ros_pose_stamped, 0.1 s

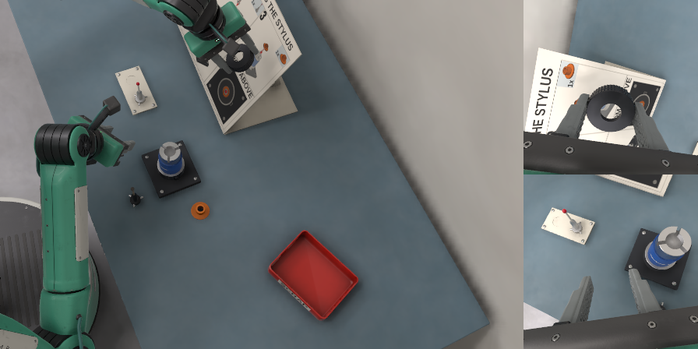R 464 48 126, 43 37 -82, 65 -76 0, 46. L 731 111 246, 50 -10 -86, -86 -20 -47, 54. Camera 483 -502 1232, 21 34 -92, 95 -28 11
right_pose: {position: {x: 0.4641, y: 0.0482, z: 0.1262}, orientation: {x: -0.896, y: -0.331, z: -0.278, w: 0.102}}
right_gripper: {position: 0.0459}
left_pose: {position: {x: 0.7306, y: 0.1114, z: 0.2457}, orientation: {x: -0.741, y: 0.618, z: -0.229, w: 0.126}}
left_gripper: {position: 0.0542}

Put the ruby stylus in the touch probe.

right_pose: {position: {x: 0.4785, y: 0.1036, z: 0.1253}, orientation: {x: -0.887, y: -0.350, z: -0.279, w: 0.110}}
left_pose: {position: {x: 0.7303, y: 0.1113, z: 0.2460}, orientation: {x: -0.741, y: 0.618, z: -0.229, w: 0.126}}
left_gripper: {position: 0.0458}
